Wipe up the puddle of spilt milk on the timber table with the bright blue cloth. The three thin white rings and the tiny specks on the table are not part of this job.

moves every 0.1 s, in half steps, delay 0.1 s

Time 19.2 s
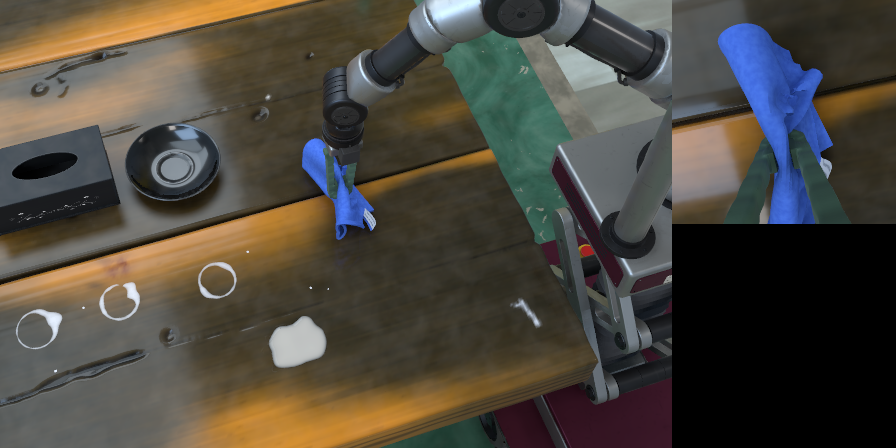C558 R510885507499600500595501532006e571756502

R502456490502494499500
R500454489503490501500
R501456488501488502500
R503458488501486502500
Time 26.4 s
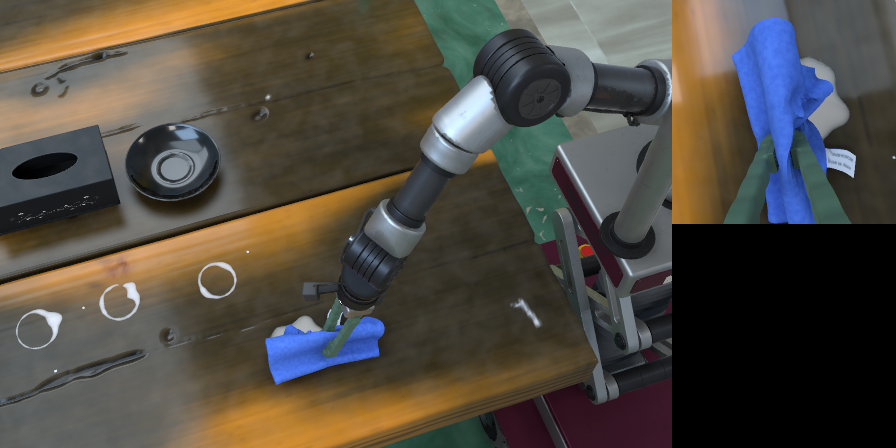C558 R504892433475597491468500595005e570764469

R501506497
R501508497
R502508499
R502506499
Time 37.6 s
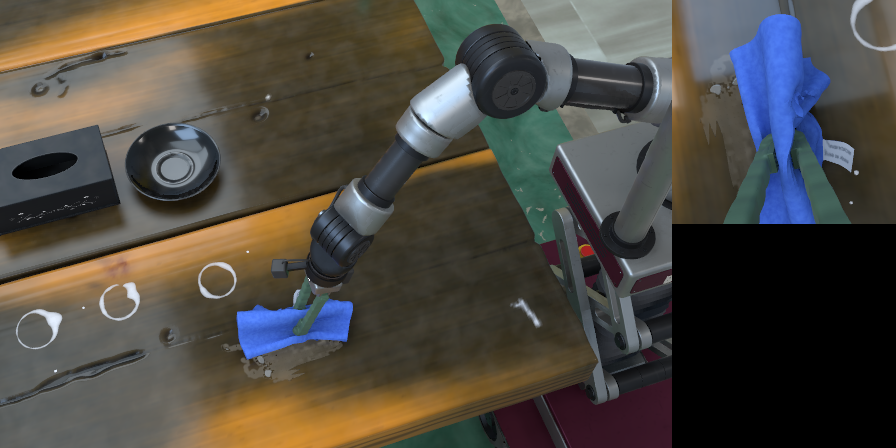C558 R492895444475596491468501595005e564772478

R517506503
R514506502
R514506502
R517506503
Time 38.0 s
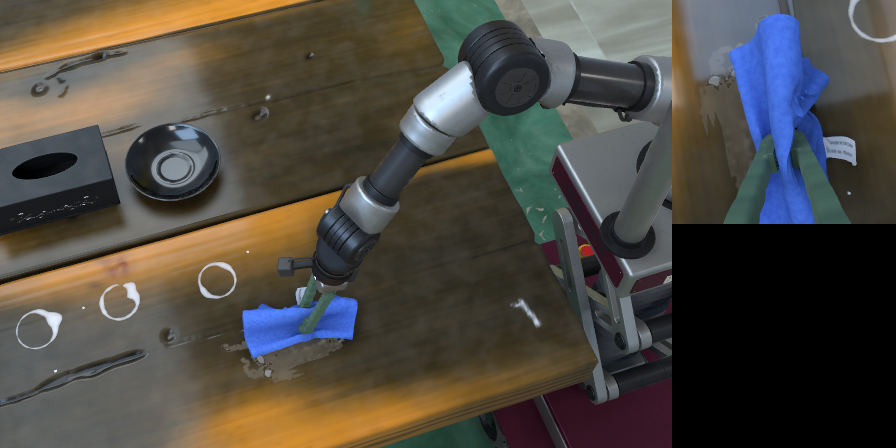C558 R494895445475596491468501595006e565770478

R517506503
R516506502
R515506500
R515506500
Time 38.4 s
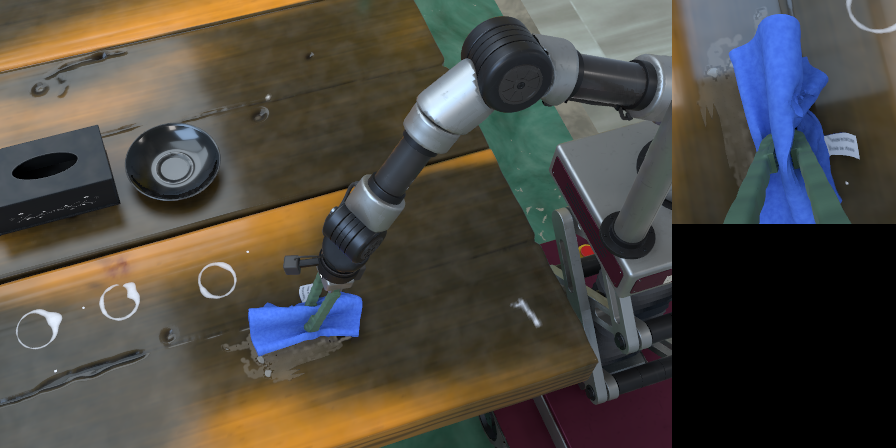C558 R497895446475596491468501595005e566768478

R518506501
R517506499
R517506499
R517506499
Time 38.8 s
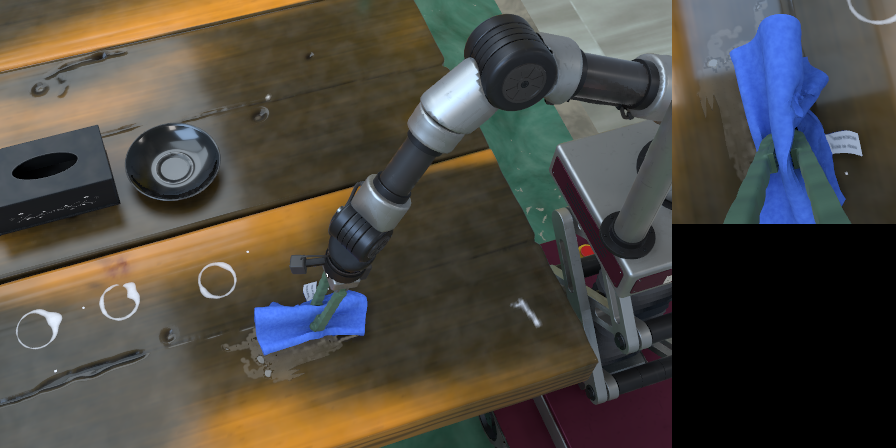C558 R499895446475596491468501595005e567766477

R517506499
R514506498
R515506495
R515506493
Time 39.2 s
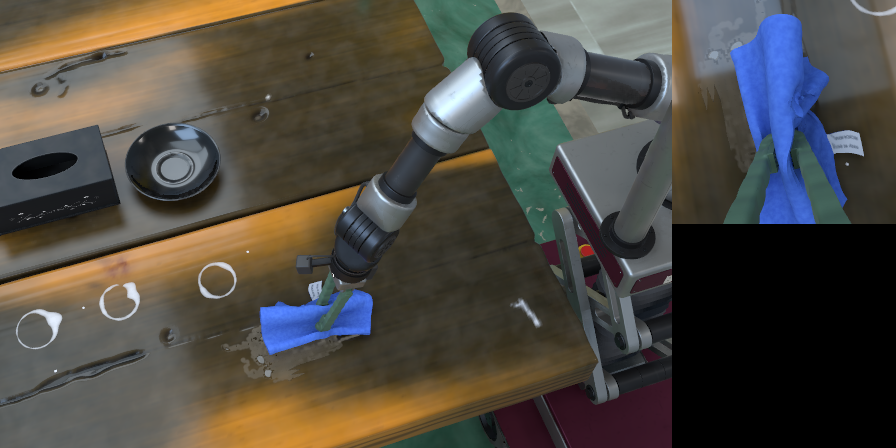C558 R502895446475596491468501595005e568765476

R514506492
R513506490
R515506489
R513506490
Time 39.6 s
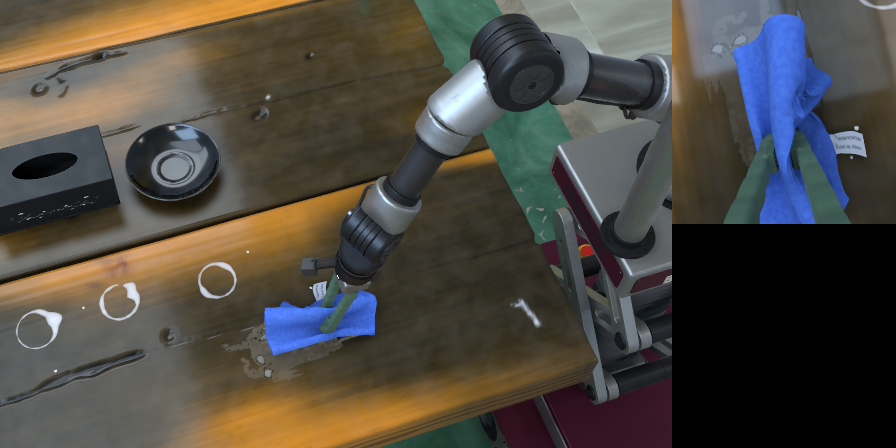C558 R504895445475596491468500595005e568764475

hold
hold
hold
R506506493
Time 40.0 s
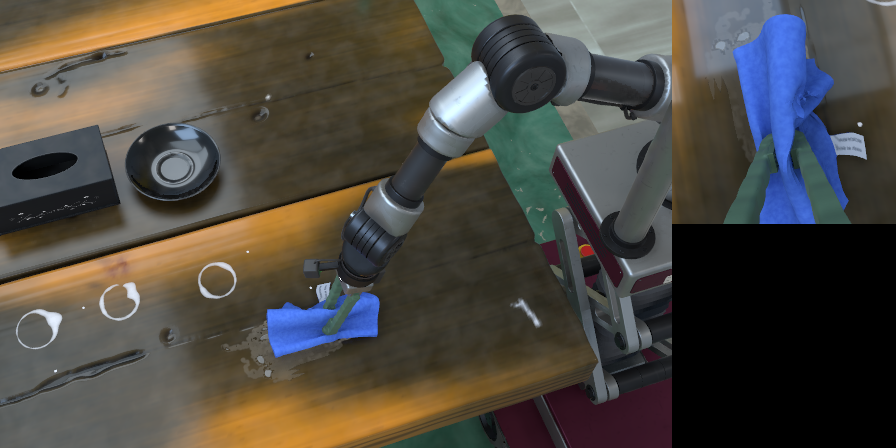C558 R504895445475596491468500595005e569763474

R509506487
R512506482
R513506481
R513506481501500502500
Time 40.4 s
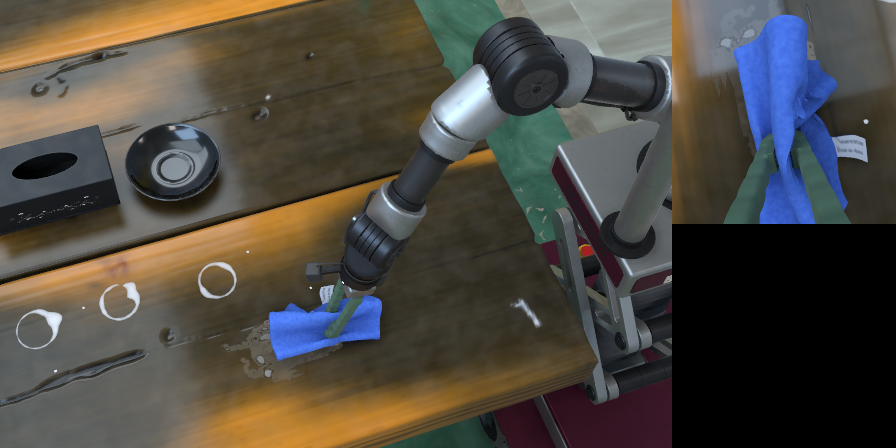C558 R506895443475596491468500595005e569763473

R512506482
R511506480
R509506481500500500500
R506506480
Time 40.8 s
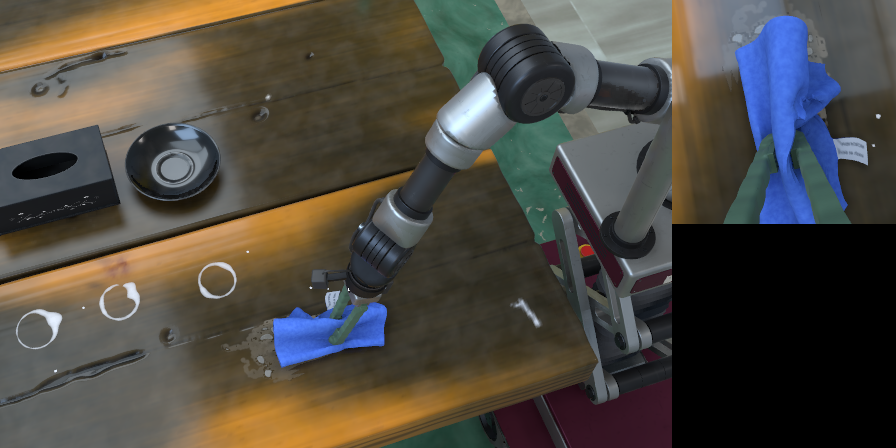C558 R507895440474596492469500595005e571762469

R504506479
R503506477498500501500
R504506479
R500506480501500502500
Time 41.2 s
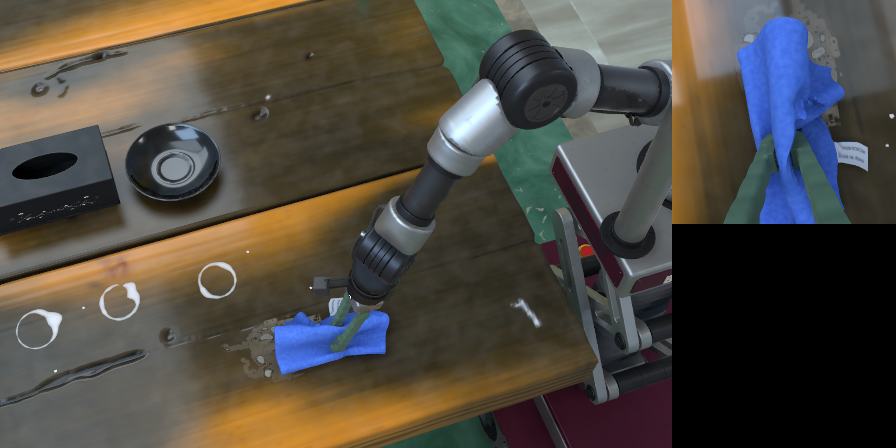C558 R508895436474596491469500595005e571763466

R495506480501498502500
R494506481
R491506484498500501500
R488506483
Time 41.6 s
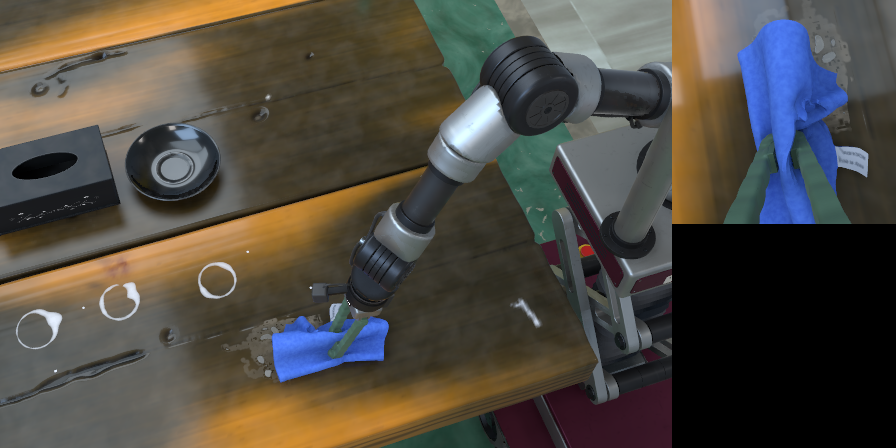C558 R506895434473596491468500595005e571763465

R488506483
R489506485501500502500
R489506485
R487506486499500503500
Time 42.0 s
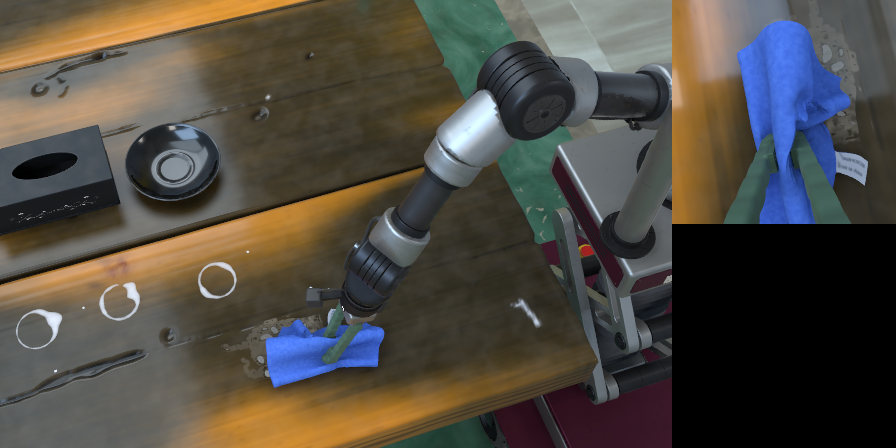C558 R504895431472596491468500595005e570765464

R485506487
R484506490
R485506491501500502500
R484506490499500503500
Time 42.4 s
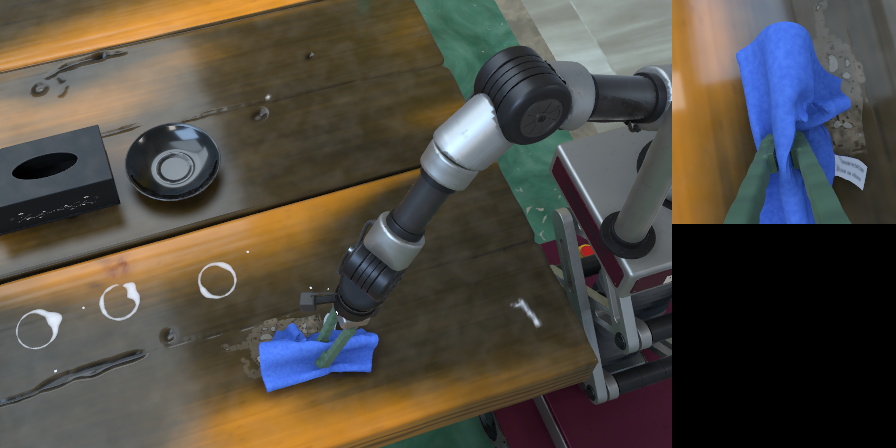C558 R501895429471595490468500595006e570767464

R484506490
R482506490
R484506490501500502500
R485506491
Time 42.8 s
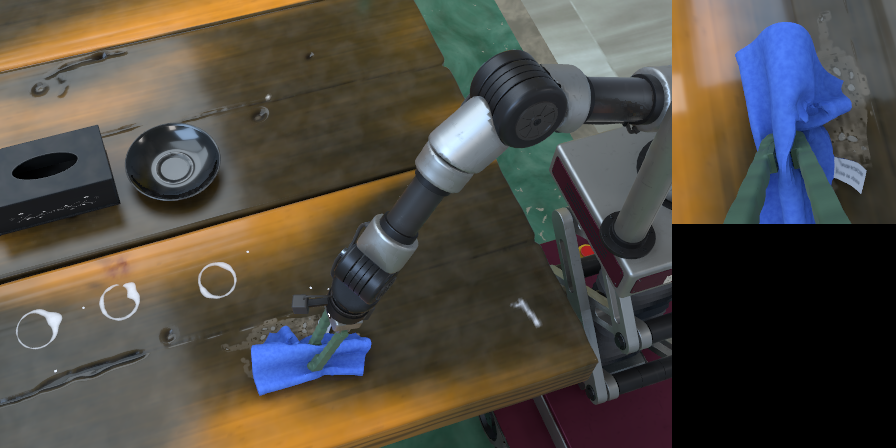C558 R498895428471595489468501595005e569769464

R485506491499500503500
R484506490
R484506490
R484506490501500502500
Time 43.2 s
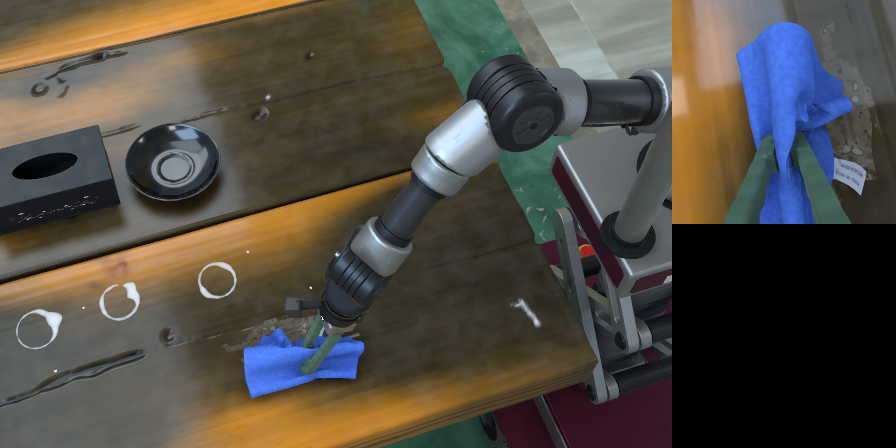C558 R495895426470595489468501595005e568771463

R482506490
R484506490501500502500
R485506491499500503500
R485506491
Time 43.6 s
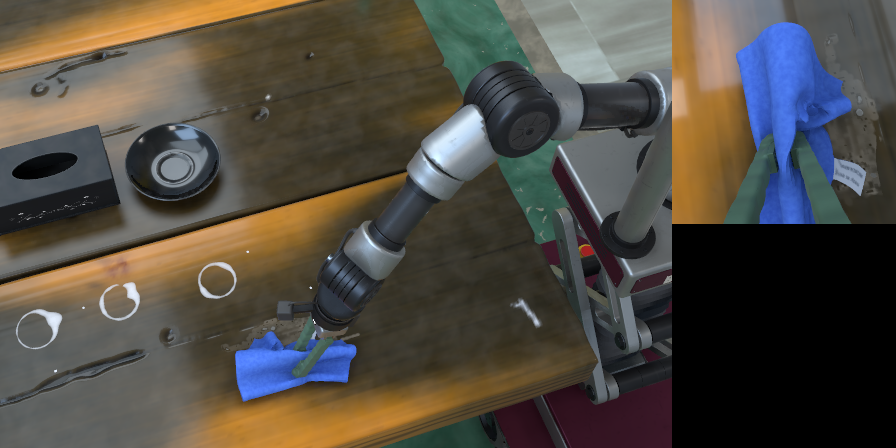C558 R491895425469594489468500595005e567774463

R484506490
R485506491501500502500
R483506492
R483506492499500503500
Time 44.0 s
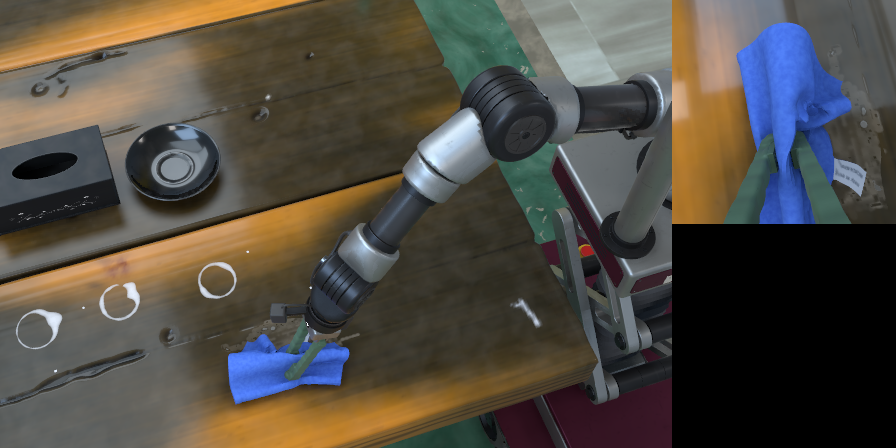C558 R488895424468594489468500595005e566776463

R482506495
R484506494501500502500
R484506494501500502500
R483506492
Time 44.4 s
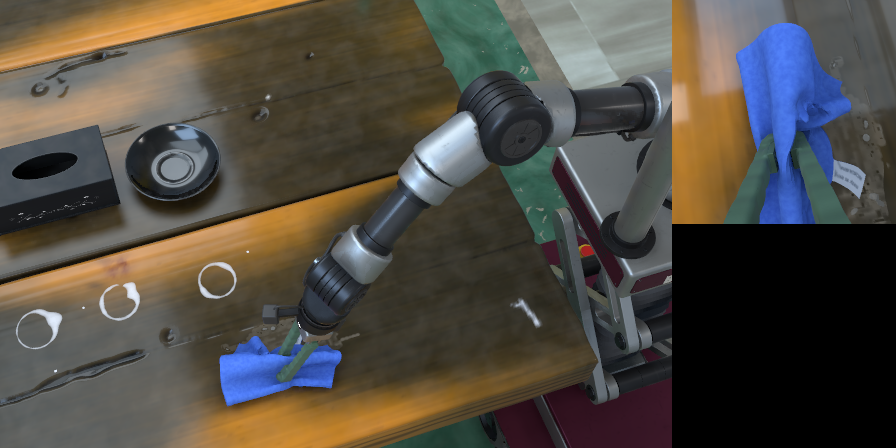C558 R485895423467594489468501595005e565779463

R481506493499500503500
R484508494
R484506494501500502500
R484506494501500502500
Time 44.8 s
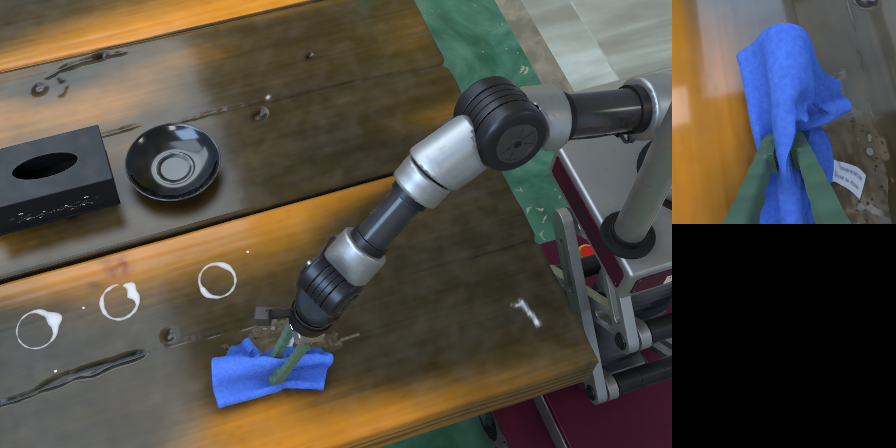C558 R482895422467593488468501595006e564782463

R482508495
R482506495499500503500
R482506495
R483506497501500502500
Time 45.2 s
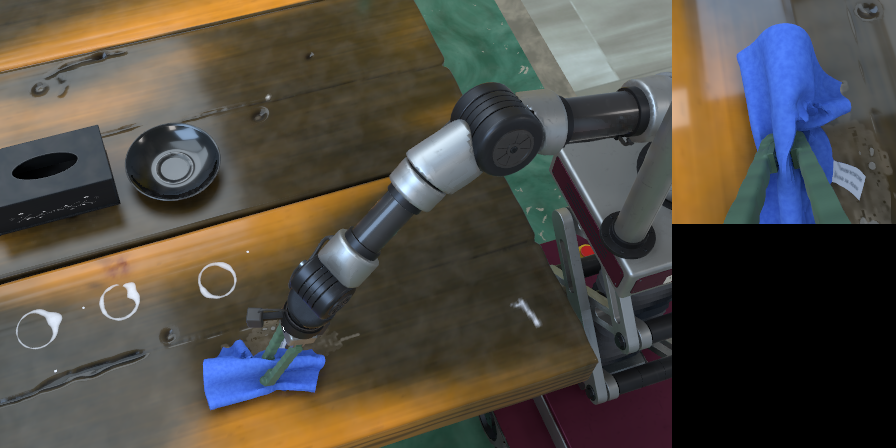C558 R478895421466593488468501595006e563785463

R484508498
R482508499
R483506501
R483506501
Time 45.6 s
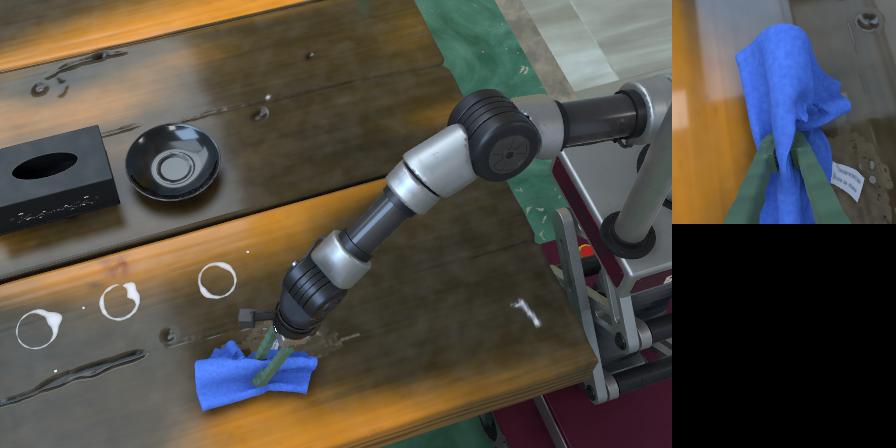C558 R475895421465593488468501595006e563788463

R483508501
R484508503
R484506503
R483506506
